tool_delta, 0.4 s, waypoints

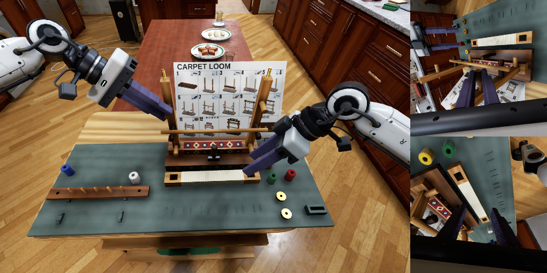R 128 440 291, -50 86 6, -42 -18 -89, 56. L -105 333 375, 71 71 3, -71 71 -4, 14. Base. Head 0 49. Camera 612, 0 75 66, 100 0 0

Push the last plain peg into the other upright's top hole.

R479504590513511449500 L500500500500500500492 B500500500
